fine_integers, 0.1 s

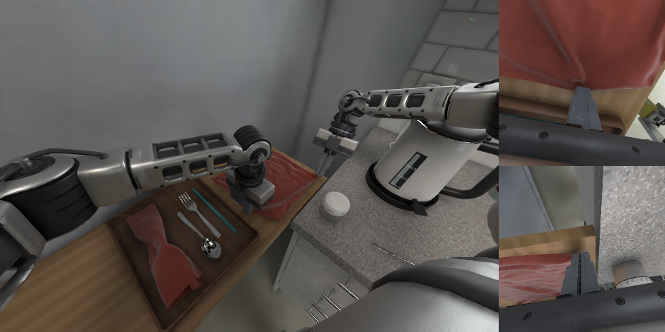R 396 -381 26, -25 44 -87, -87 -49 0, 2. L 365 -128 14, -2 4 -100, -92 -40 0, 0. Base. Head -22 45. Camera 115 -30 442, 66 -27 -71, -37 -93 0
39591,-38098,2634,-24240,14126,6498,159,36477,-12775,1417,-26104,17054,549,0,0,0,0,-3844,7847

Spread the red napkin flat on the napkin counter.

39591,-38098,2434,-24234,14137,6496,20,36380,-12747,2217,-26033,17006,573,1400,6,0,0,-3832,7847
